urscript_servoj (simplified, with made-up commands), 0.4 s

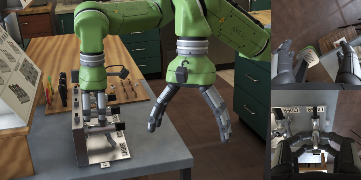R joints -34 56 -1 40 141 110 89, 608 143 113, 10 0 -100, 0 100 0, 16, tips 19 -16 130, 18 16 130, -18 9 130, -18 -9 130. L joints 21 -26 65 85 109 152 -121, 422 360 168, 11 16 -98, 84 -54 0, 126, tips 18 74 147, 18 -74 147, -18 -74 147, -18 74 147. Torso joints 808. Base. Camera 607 924 501, -13 -92 -38, -98 17 -7
right: servoj([-0.5956, 0.9800, -0.0185, 0.6966, 2.4660, 1.9171, 1.5498])
right: rq_move(223)
right: set_thumb([0.019, -0.016, 0.130])
right: set_index([0.018, 0.016, 0.130])
right: set_middle([-0.018, 0.009, 0.130])
right: set_ring([-0.018, -0.009, 0.130])
left: servoj([0.3683, -0.4462, 1.1303, 1.4804, 1.9015, 2.6611, -2.1174])
left: rq_move(0)
left: set_thumb([0.018, 0.074, 0.147])
left: set_index([0.018, -0.074, 0.147])
left: set_middle([-0.018, -0.074, 0.147])
left: set_ring([-0.018, 0.074, 0.147])
set_torso([0.808])
set_base([0.000, 0.000, 0.0000])

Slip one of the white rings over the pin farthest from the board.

right: servoj([-0.5957, 0.9595, -0.0060, 0.7181, 2.4569, 1.9348, 1.5403])
right: rq_move(225)
right: set_index([0.018, 0.014, 0.130])
